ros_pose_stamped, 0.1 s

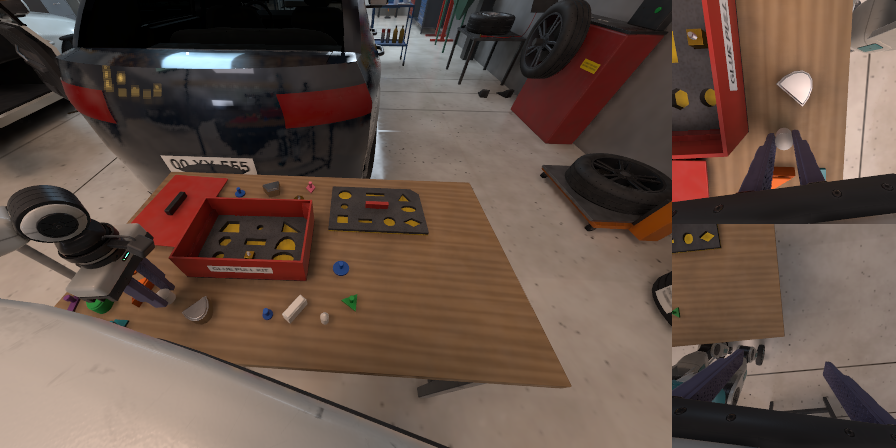R 336 -380 333, 0 0 -100, 0 -100 0, 128. L 232 447 42, 0 0 -100, -94 -35 0, 26. Base. Head 17 49. Camera 144 23 522, 62 19 -76, 30 -96 0
right_pose: {position: {x: 0.3363, y: -0.3801, z: 0.3331}, orientation: {x: 1.000, y: 0.000, z: 0.000, w: 0.000}}
right_gripper: {position: 0.1280}
left_pose: {position: {x: 0.2322, y: 0.4470, z: 0.0423}, orientation: {x: -0.822, y: 0.570, z: 0.000, w: 0.002}}
left_gripper: {position: 0.0264}
base: {forward: 0.0000, left: 0.0000, turn_left: 0.000}
head: {pan: 0.300, tilt: 0.860}

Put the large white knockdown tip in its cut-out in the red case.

right_pose: {position: {x: 0.3361, y: -0.3804, z: 0.3331}, orientation: {x: 1.000, y: 0.000, z: 0.000, w: 0.000}}
left_pose: {position: {x: 0.2415, y: 0.4445, z: 0.0836}, orientation: {x: -0.818, y: 0.576, z: 0.000, w: 0.002}}
left_gripper: {position: 0.0000}
base: {forward: -0.0003, left: 0.0000, turn_left: 0.000}
head: {pan: 0.298, tilt: 0.860}
